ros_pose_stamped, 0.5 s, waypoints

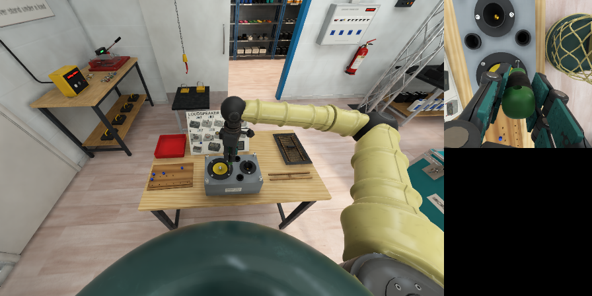R 546 -84 314, 0 -1 -100, -93 38 0, 30. Base. Head -5 48. Camera 128 -8 826, 67 -6 -74, -9 -100 0
pose: {position: {x: 0.5464, y: -0.0844, z: 0.3139}, orientation: {x: 0.557, y: -0.830, z: 0.002, w: 0.002}}
gripper: {position: 0.0303}
base: {forward: 0.0000, left: 0.0000, turn_left: 0.000}
head: {pan: -0.087, tilt: 0.839}

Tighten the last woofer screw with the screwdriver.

pose: {position: {x: 0.5433, y: -0.0804, z: 0.3108}, orientation: {x: 0.172, y: -0.985, z: 0.004, w: 0.003}}
gripper: {position: 0.0000}
head: {pan: -0.086, tilt: 0.838}
